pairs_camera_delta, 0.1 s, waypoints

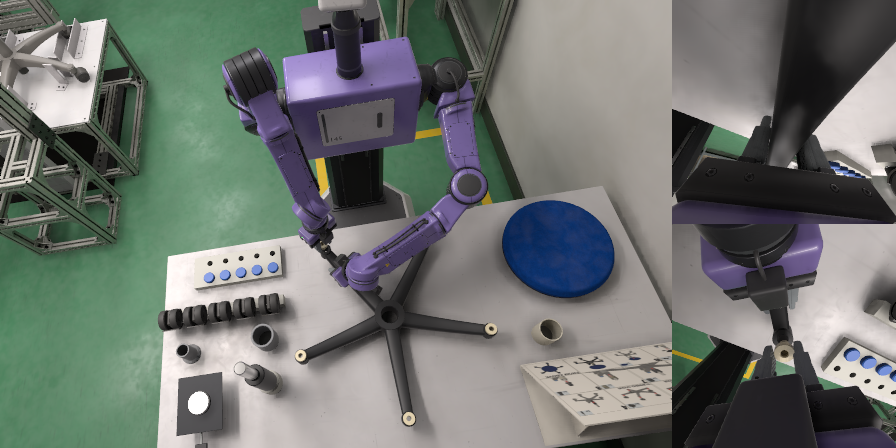R -40 55 1205, 10 45 89, -71 65 -25, 28. L 8 130 1264, -30 2 95, -72 66 -24, 36. Base. Camera 1211, -9 -45 -89

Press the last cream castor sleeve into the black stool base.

R: position x=+2 y=+2 z=+3 grip=-28 | L: position x=+0 y=+0 z=+0 rotation rx=-0.2 ry=-0.1 rz=+1.1 grip=-36 | base forward=+0 left=+0 turn_left=+0.0
